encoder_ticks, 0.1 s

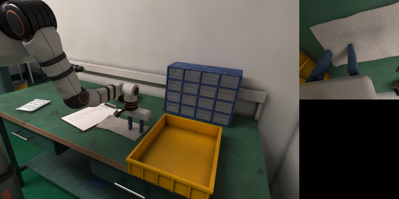R joints 10 9 77 9 -87 -2, 400 -284 834, 0 -1 -100, -1 100 -1, 54. Torso joints 914. Camera -260 -701 1329, 83 40 -39, 45 -89 4
2164,2156,2922,2147,1056,2020,54,914

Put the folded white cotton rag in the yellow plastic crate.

2166,2159,2913,2156,1062,2017,54,914
